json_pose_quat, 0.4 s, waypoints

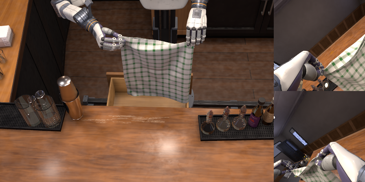R 604 -162 1452, 11 97 -20, 99 -10 5, 0, tips 17 41 125, 21 55 127, 5 51 126, -13 47 122, -28 49 109. L 605 120 1441, 29 -4 -96, -94 15 -29, 0, tips 15 -39 124, 23 -52 126, 4 -51 125, -12 -47 122, -28 -49 110. Base. Camera 1639 40 2453, -61 -10 -79, -7 100 -7
{"right": {"position": [0.604, -0.162, 1.452], "rotation": [0.409, -0.562, -0.532, -0.484], "gripper": 0.000, "thumb": [0.017, 0.041, 0.125], "index": [0.021, 0.055, 0.127], "middle": [0.005, 0.051, 0.126], "ring": [-0.013, 0.047, 0.122], "little": [-0.028, 0.049, 0.109]}, "left": {"position": [0.605, 0.120, 1.441], "rotation": [0.097, -0.642, 0.752, -0.112], "gripper": 0.000, "thumb": [0.015, -0.039, 0.124], "index": [0.023, -0.052, 0.126], "middle": [0.004, -0.051, 0.125], "ring": [-0.012, -0.047, 0.122], "little": [-0.028, -0.049, 0.110]}, "base": [0.000, 0.000, 0.000]}

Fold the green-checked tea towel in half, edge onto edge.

{"right": {"position": [0.666, -0.162, 1.448], "rotation": [0.419, -0.570, -0.506, -0.493], "thumb": [0.019, 0.072, 0.109], "index": [0.019, 0.031, 0.117], "middle": [0.005, 0.042, 0.121], "ring": [-0.012, 0.047, 0.122]}, "left": {"position": [0.666, 0.121, 1.437], "rotation": [0.129, -0.651, 0.734, -0.144], "thumb": [0.019, -0.070, 0.109], "index": [0.019, -0.032, 0.117], "middle": [0.005, -0.043, 0.121], "little": [-0.028, -0.050, 0.109]}}
